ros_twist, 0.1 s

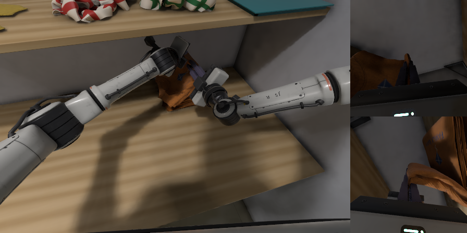R 648 -92 971, 97 26 -5, -18 50 -85, 6. L 757 -73 958, 86 -33 -38, 18 -50 85, 7. Base. Head -3 52. Camera 145 -4 1295, 62 -3 -78, -5 -100 0

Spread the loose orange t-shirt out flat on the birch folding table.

right_twist: {linear: {x: 0.003, y: -0.036, z: -0.026}, angular: {x: 0.19, y: 0.09, z: 0.03}}
right_gripper: {position: 0.006}
left_twist: {linear: {x: 0.012, y: -0.026, z: -0.027}, angular: {x: 0.23, y: 0.01, z: 0.00}}
left_gripper: {position: 0.006}
cmd_vel: {linear: {x: 0.000, y: 0.000}, angular: {z: 0.00}}
head: {pan: 0.00, tilt: 0.00}
